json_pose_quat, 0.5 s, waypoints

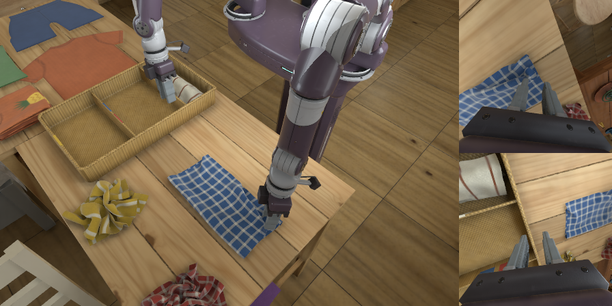R 374 -212 161, 7 23 -97, 6 97 23, 30. L 419 270 71, 20 4 -98, 66 73 17, 30. Base. Camera 742 462 831, -42 -44 -79, -72 69 -1
{"right": {"position": [0.374, -0.212, 0.161], "rotation": [0.033, 0.036, 0.992, 0.117], "gripper": 0.030}, "left": {"position": [0.419, 0.270, 0.071], "rotation": [0.088, 0.363, 0.926, 0.058], "gripper": 0.030}, "base": [0.000, 0.000, 0.000]}

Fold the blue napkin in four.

{"right": {"position": [0.370, -0.282, 0.177], "rotation": [0.006, 0.008, 1.000, 0.025]}, "left": {"position": [0.446, 0.269, 0.044], "rotation": [0.024, 0.082, 0.996, 0.008]}}
